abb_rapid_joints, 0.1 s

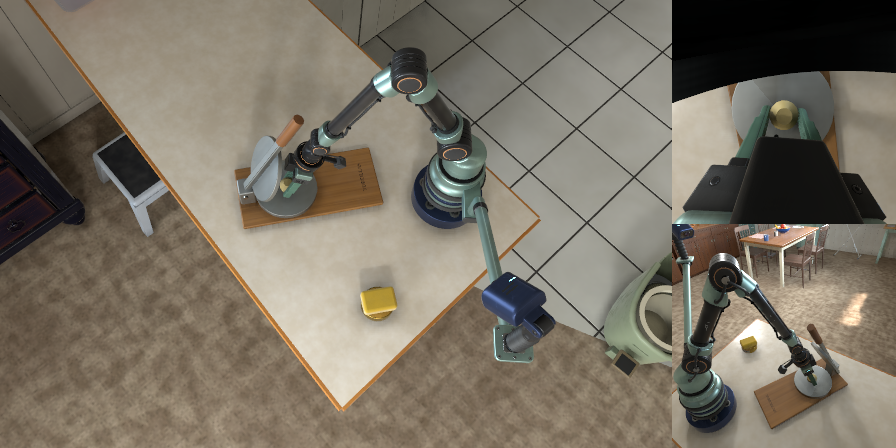R joints -1 25 128 7 0, 407 11 41, 34 1 -94, 3 -100 0, 40. Camera 291 660 1366, -1 -38 -92, -100 -6 3
MoveAbsJ [-1.5,24.9,128.5,6.5,0.0], vmax, fine, tool0;
g_MoveTo 39.5;

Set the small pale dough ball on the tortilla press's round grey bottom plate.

MoveAbsJ [-1.6,25.5,128.0,6.8,0.1], vmax, fine, tool0;
g_MoveTo 56.6;
